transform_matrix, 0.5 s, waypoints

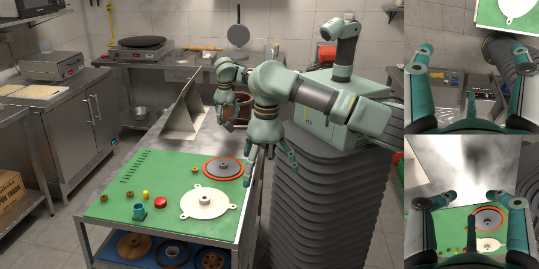R 302 -371 156, -3 -6 -100, -19 98 -6, 62, tips 0 -39 146, 33 19 146, -34 19 146. L 491 235 303, 0 0 -100, 0 -100 0, 142, tips 0 82 147, 71 -41 147, -71 -41 147. Base. Camera 905 842 779, -33 -82 -46, -92 39 -3
right matrix: -0.982 -0.186 -0.026 0.302 -0.184 0.981 -0.064 -0.371 0.038 -0.058 -0.998 0.156; gripper: 0.062; thumb: 0.000 -0.039 0.146; index: 0.033 0.019 0.146; middle: -0.034 0.019 0.146
left matrix: 1.000 -0.001 0.000 0.491 -0.001 -1.000 0.001 0.235 0.000 -0.001 -1.000 0.303; gripper: 0.142; thumb: 0.000 0.082 0.147; index: 0.071 -0.041 0.147; middle: -0.071 -0.041 0.147
base: 0.000 0.000 0.000

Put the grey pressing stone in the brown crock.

right matrix: -0.903 -0.431 -0.001 0.392 -0.431 0.903 0.000 -0.201 0.001 0.001 -1.000 0.102; index: 0.033 0.020 0.146
left matrix: 1.000 -0.001 0.001 0.491 -0.001 -1.000 -0.001 0.236 0.001 0.001 -1.000 0.303
